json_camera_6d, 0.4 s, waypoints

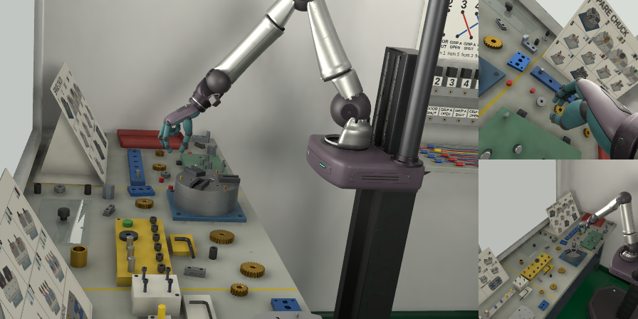R -189 -34 1867, -11 95 30, -97 -3 -26, 20, tips 15 29 125, 24 65 126, 6 64 125, -10 40 66, -21 39 59. Base. Camera 631, 11 -95 -30
{"arm": {"position": [-0.189, -0.034, 1.867], "rotation": [0.235, 0.314, -0.920, -0.966, -0.029, -0.256], "gripper": 0.020, "thumb": [0.015, 0.029, 0.125], "index": [0.024, 0.065, 0.126], "middle": [0.006, 0.064, 0.125], "ring": [-0.010, 0.040, 0.066], "little": [-0.021, 0.039, 0.059]}, "base": [0.000, 0.000, 0.000]}

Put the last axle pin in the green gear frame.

{"arm": {"position": [-0.265, -0.007, 1.785], "rotation": [0.234, 0.316, -0.920, -0.966, -0.034, -0.257], "gripper": 0.020, "thumb": [0.015, 0.030, 0.125], "index": [0.024, 0.064, 0.126], "middle": [0.006, 0.064, 0.126], "ring": [-0.010, 0.040, 0.066], "little": [-0.022, 0.039, 0.059]}, "base": [0.000, 0.000, 0.000]}
